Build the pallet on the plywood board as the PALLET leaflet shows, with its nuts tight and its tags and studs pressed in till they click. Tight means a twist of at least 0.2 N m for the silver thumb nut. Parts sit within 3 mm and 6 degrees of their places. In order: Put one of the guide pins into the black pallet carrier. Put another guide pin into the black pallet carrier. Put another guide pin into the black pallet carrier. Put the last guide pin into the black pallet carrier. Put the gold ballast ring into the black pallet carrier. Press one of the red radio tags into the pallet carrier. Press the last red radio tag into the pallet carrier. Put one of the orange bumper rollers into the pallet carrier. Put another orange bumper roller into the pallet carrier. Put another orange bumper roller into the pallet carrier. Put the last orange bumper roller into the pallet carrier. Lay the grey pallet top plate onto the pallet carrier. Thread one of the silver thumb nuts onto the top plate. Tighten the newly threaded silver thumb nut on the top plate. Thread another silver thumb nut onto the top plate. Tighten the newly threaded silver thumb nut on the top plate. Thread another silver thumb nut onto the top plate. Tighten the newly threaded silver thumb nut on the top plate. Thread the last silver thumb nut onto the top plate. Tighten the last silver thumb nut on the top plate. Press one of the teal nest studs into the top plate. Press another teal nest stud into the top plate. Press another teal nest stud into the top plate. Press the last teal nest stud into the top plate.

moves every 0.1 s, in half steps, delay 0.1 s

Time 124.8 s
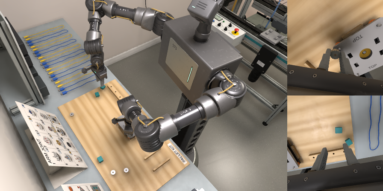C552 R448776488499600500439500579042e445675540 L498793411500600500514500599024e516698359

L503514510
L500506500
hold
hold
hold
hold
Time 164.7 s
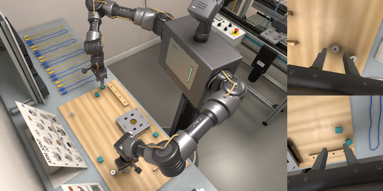C552 R448776488499600500439499579042e445675540 L495800362500600500413500451043e533693332

L498534502
L500540502
L500538500
L500530500500500500500
L500516500
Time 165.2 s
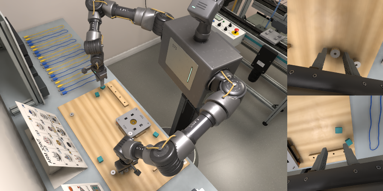C552 R448776488499600500439500579042e445675540 L495808362500600500413500451043e532698335

hold
hold
L500498500500500500460
L500498500500500500460
L500500500500500500460
hold
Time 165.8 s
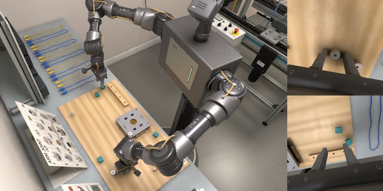C552 R448776488499600500439500579042e445675540 L495810362500600500413500451035e532700335

L500500500500500500472
hold
hold
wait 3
L502480500
L502458500500496500500
